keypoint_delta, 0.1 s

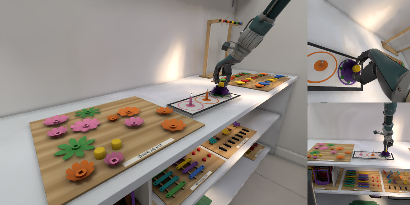R 329 181 762, 0 100 0, -35 0 94, 37, tips 15 21 124, 24 73 126, 6 73 125, -10 40 66, -21 39 59. Base. Camera 261, -1 35 94, 100 2 0

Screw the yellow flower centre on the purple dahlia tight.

R500500500497500509504500490t500504500i500494499m500496500r500500499l500500499 B500500500
